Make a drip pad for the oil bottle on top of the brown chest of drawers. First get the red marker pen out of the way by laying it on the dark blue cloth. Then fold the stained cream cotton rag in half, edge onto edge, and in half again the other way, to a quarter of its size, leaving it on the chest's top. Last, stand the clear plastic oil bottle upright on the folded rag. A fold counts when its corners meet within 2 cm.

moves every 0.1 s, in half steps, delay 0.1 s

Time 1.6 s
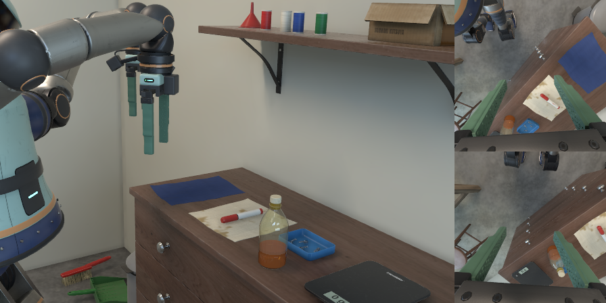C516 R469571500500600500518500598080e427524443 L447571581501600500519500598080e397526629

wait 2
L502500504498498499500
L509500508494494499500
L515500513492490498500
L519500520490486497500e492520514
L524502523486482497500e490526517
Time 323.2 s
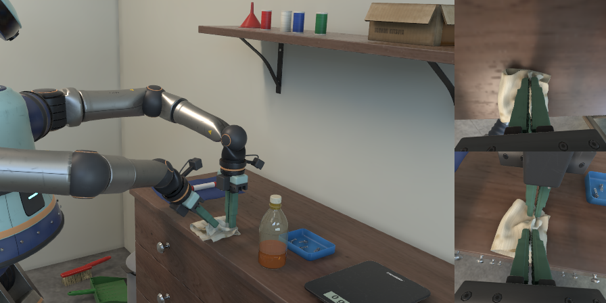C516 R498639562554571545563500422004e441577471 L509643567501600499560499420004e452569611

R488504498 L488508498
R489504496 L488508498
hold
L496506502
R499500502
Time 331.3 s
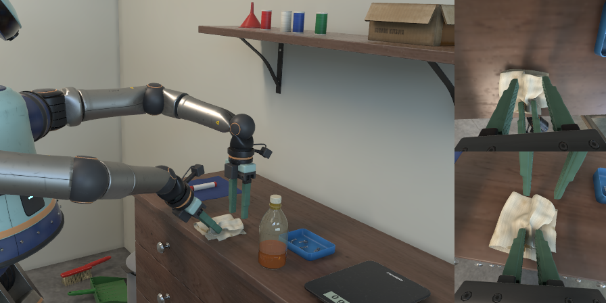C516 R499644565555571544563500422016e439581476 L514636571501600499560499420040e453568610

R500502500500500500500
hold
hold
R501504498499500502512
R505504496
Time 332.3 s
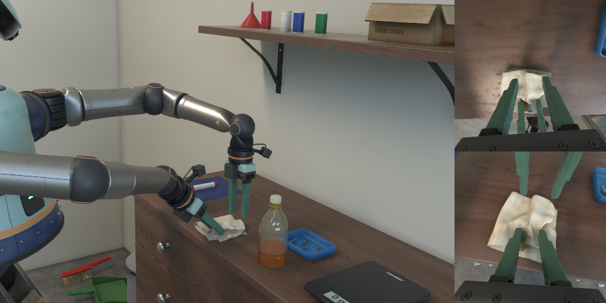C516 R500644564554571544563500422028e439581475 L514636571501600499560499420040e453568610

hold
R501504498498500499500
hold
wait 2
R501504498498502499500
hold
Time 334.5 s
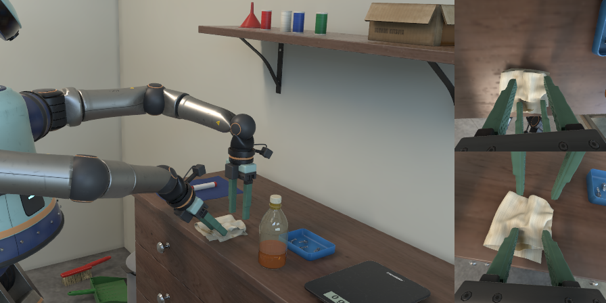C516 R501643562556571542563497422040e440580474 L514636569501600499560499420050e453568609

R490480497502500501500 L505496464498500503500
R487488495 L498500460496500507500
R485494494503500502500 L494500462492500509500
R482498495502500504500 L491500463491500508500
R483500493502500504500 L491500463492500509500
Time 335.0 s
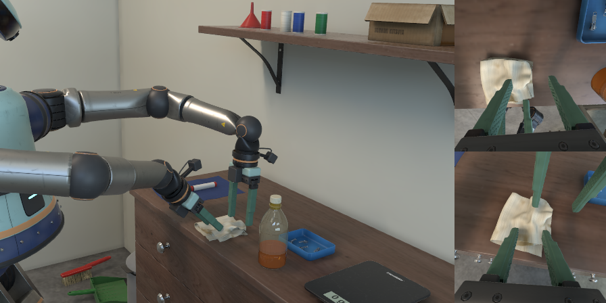C516 R498639561555571544563499422040e441577471 L514635559495600495560499420061e457568602

R484500496503500502500 L488502464492500509500
R486502497 L483504465493500508500
R487506499502500501500 L477508471494498506500
R486508501501500503500 L473510475494500506500
R488508500501500503500 L474508481494500506500
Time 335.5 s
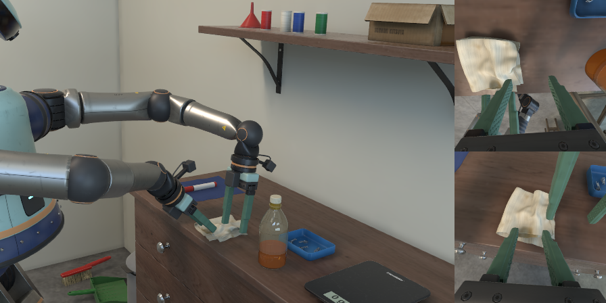C516 R494640560554571545563502422040e442578467 L509637550488599489560498420061e459570599

R492506502502500501500 L479506484495500504500
L490504490
L497502498
R500502500
hold
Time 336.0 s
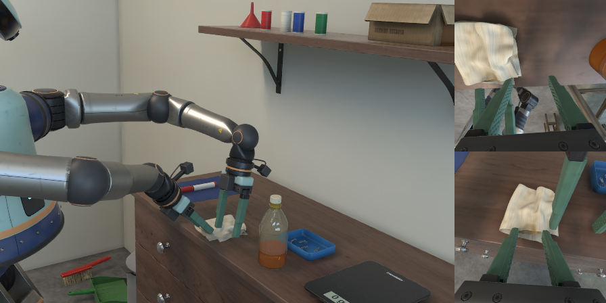C516 R492641560553571546563503422040e442579467 L506638547485598486560498420061e458571600

hold
hold
L500506491
L502514485499500502500
L500520484
L500520488
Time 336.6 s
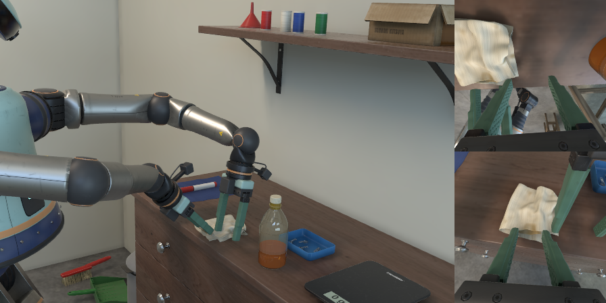C516 R492641560553571546563503422040e442579467 L506640545485598486560498420061e459572598

L499518493
L498516496
L498514499
L500510500
L500506500
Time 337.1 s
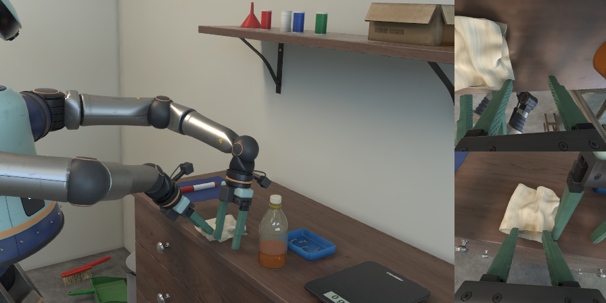C516 R492641561553571546563503422040e442579467 L506644544485598486560498420061e459574597

hold
hold
R498500503 L500498500497500498500
R496502507 L502494501495500497500
R495504509 L505496503
R495506509 L507498504
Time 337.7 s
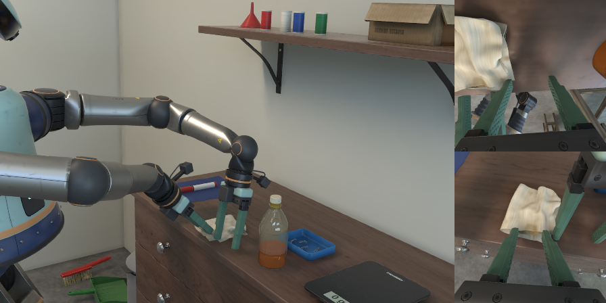C516 R492641561553571546563503422040e441579468 L506644544486598484560496420061e459574598

R496506507 L505504503498500499500
R498504503 L502508501
hold
hold
hold
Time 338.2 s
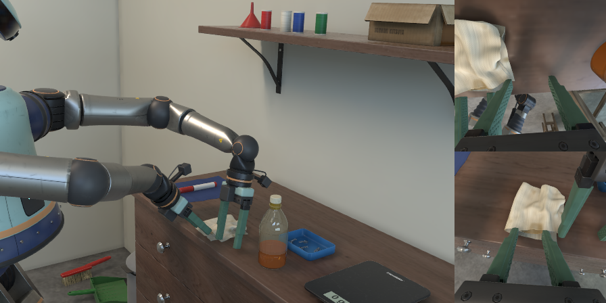C516 R491642563553571546563503422040e441580469 L507644544486598483560495420061e459574598

L498504499
R502500501 L497504498
L495504497
L495504497
L495504497
L495504497
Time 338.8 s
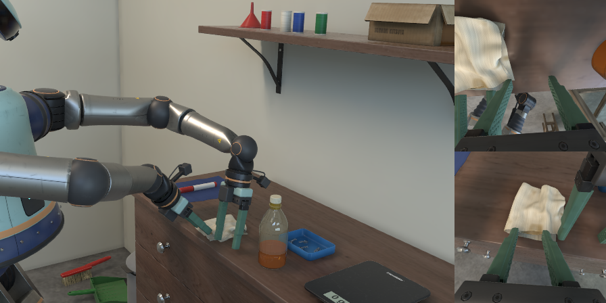C516 R491642563553571546563503422040e441580469 L506644544486598483560495420061e459574598

hold
hold
hold
R500502496 L498498499
R500502491 L498490499
R501502489 L503486499e499486502
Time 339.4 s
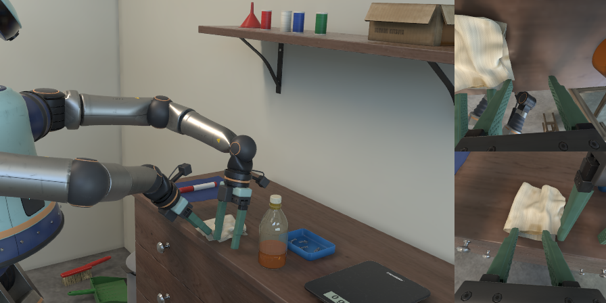C516 R491643562553571546563503422040e441580468 L505643544486598483560495420061e459574599

R502504492 L506486501
R500506496 L509492505
R502508497 L509498508
R501508498 L508506507
L504514505
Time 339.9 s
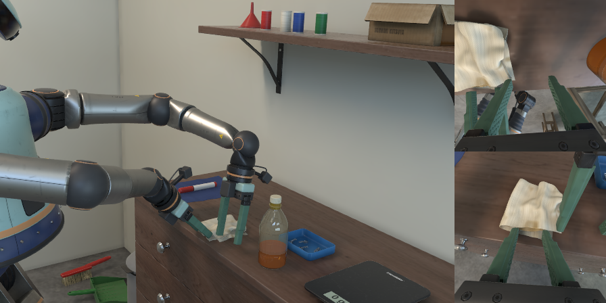C516 R492644560553571546563503422040e441580467 L507642545486598483560495420061e459572598

R500502500 L502516501
L502514501
hold
L500504500
hold
hold
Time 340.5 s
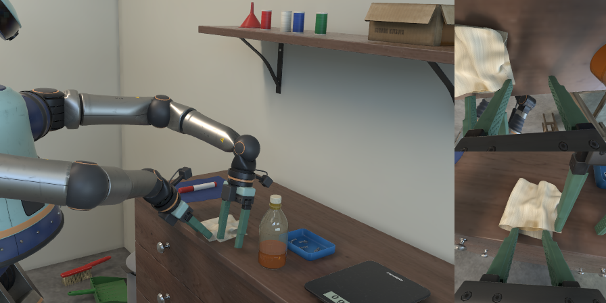C516 R492644560554571546563503422040e441581467 L507644545486598483560495420061e459574598

L498504499
L497504498
R502502501 L495504497
L495504497
L493504496
L493504496
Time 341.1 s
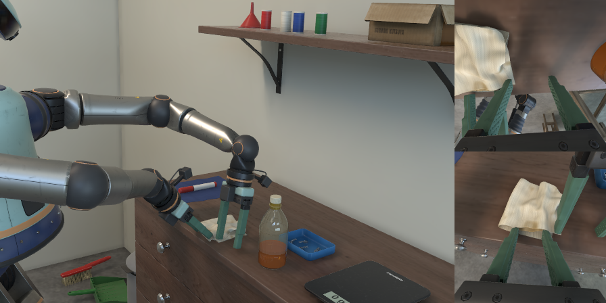C516 R492644560554571546563503422040e441581467 L507644545486598483560495420061e459574598

R502502501 L493504496
L493504496
hold
hold
hold
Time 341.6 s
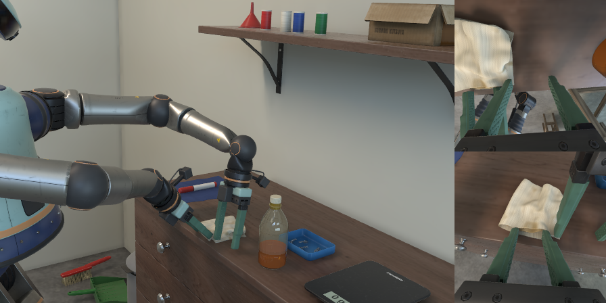C516 R492644561554571546563503422040e441581467 L505644544486598483560495420061e459573599

R503502499
R505504498
R506504497
R505504496
R507504495 L497504501500500500500
R507504495
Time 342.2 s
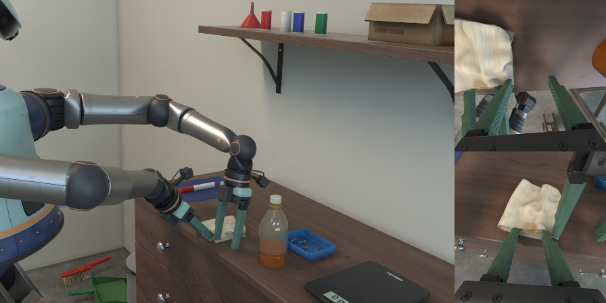C516 R493644560553571546563503422040e441581467 L505644544486598484560495420061e459573599

R506504494
hold
hold
hold
L500488500
L502472501
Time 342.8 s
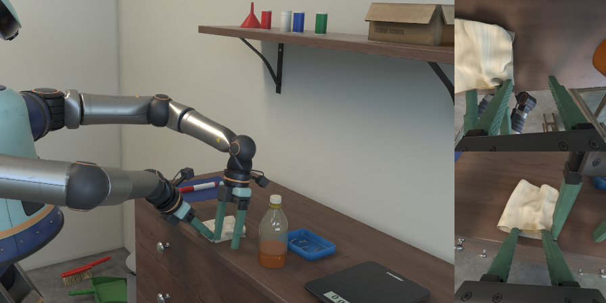C516 R493644560553571546563503422040e441581466 L505644544487598484560495420061e459573599

L503462502
L505462503
L503476502
hold
hold
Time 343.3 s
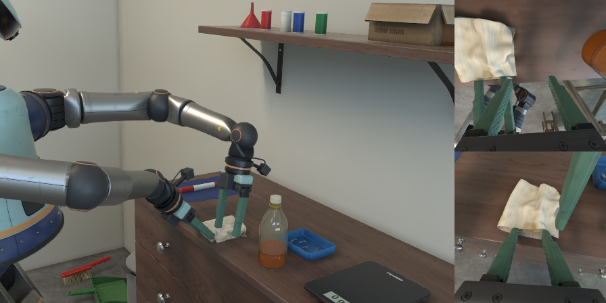C516 R493644560554571546563503422040e441581466 L506636544486598483560495420061e459570599

hold
R503502499
R503498499
R501496498
R499496497
R494496494
R491496492
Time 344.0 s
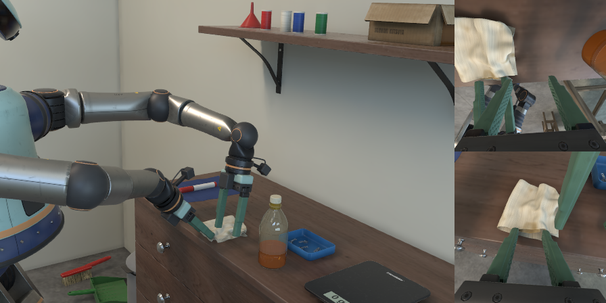C516 R493644559553571546563503422040e441580466 L506636544486598483560495420061e459570599

R487494490
R484492488
R483486486
R482482487
R489488491
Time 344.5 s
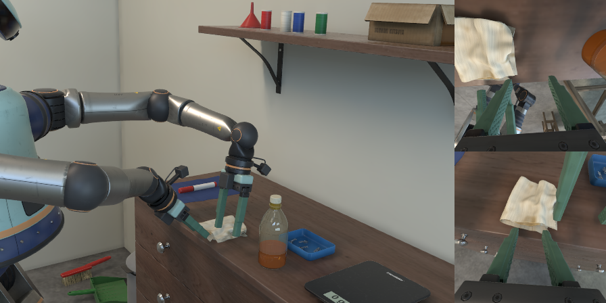C516 R489641556554571546563503422040e442579462 L506636544486598483560495420061e459570599

hold
hold
hold
hold
R503494520e499490518 L492506498
R505488540 L483510497
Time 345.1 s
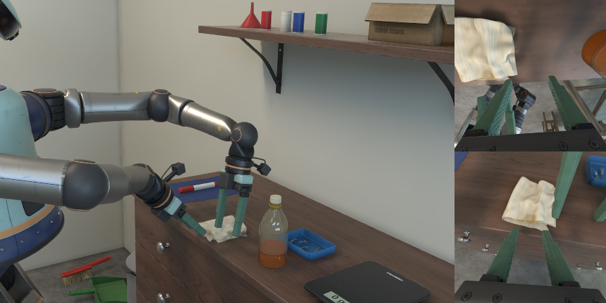C516 R488639557553571546563503422040e442577462 L505637544486598484560495420061e458570600

R504490550 L482514499
R506496550 L483512497
R507500545 L483512497
R504500537 L487510499
R502500522 L493506501
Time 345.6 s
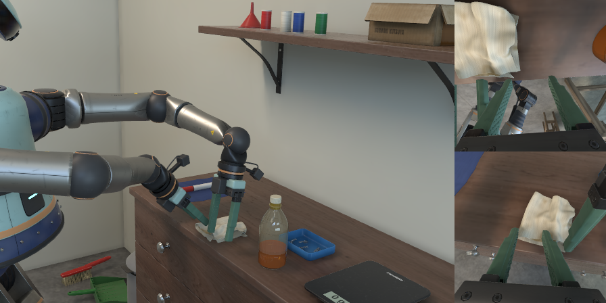C516 R489638569553571546563503422040e440578475 L501640544487598483560495420061e457571603

R501500507
hold
hold
R498510503500500500512 L497510501
R499520506 L496518502
R499524506e493528505 L498522503
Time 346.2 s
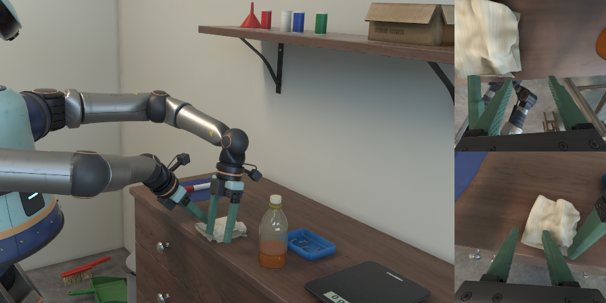C516 R489639570553571546563503422042e440579476 L500641544486598483560495420061e457572603

R498520503e494530503 L499518502
R500512500 L500512500
R500504500
hold
hold
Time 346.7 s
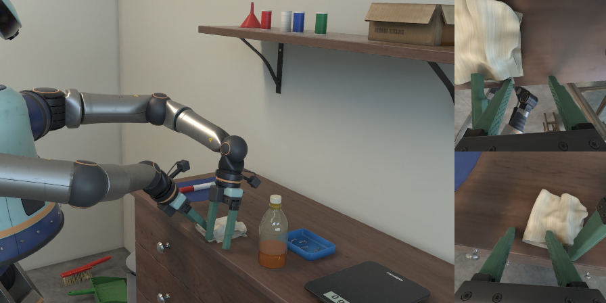C516 R489643571553571546563503422052e438584477 L500645544486598483560495420061e457573603

hold
R500502500 L500502500
L500504500
R500504500 L500504500
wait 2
L500506500
hold
R499502502 L500508500
R495502504e497512501
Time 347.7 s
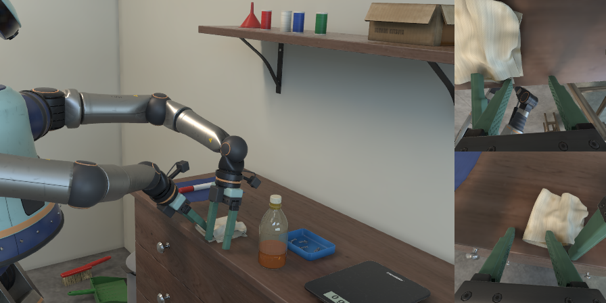C516 R489643571554571546563503422052e438584477 L500645544486598484560495420061e457573603

R494502506e496516500
R495500504e497514498
R495500504e497512501
R495502504e497512501
R497502505e496512500
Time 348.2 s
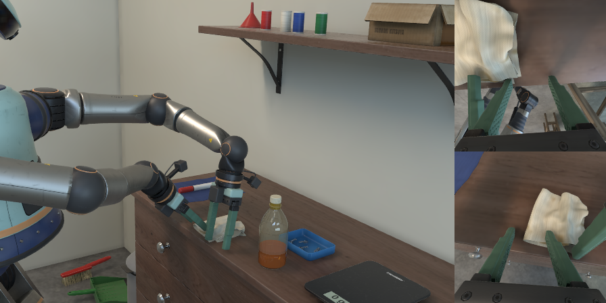C516 R488643572553571545563503422052e438587477 L500645544486598484560495420061e457573602

R495500504e496512500
hold
hold
R502502501
hold
hold
